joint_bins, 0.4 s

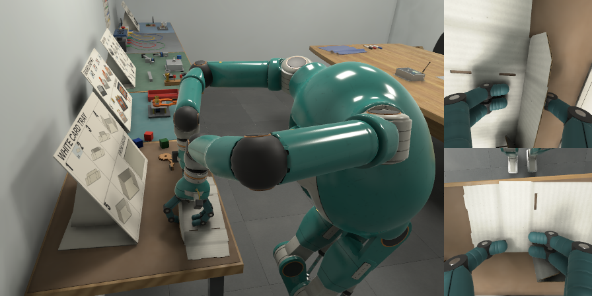R joints 99 50 -78 107 85 -82 -11, 456 -78 12, 0 1 -100, 0 100 1, 30, tips 0 -24 129, 12 23 131, -12 23 130. L joints 113 50 -97 110 -101 67 89, 481 70 5, 18 -1 -98, 98 1 18, 28, tips 0 23 130, 12 -21 131, -12 -23 131. Torso joints 410. Base. Camera 540 809 629, -18 -86 -47, -98 20 2

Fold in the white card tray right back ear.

131 118 128 112 129 126 122 62 128 128 128 128 128 128 128 128 128 128 128 128 128 128 128 128 64 128 128 128 128 127 128 128 129 128 128 128 128 128
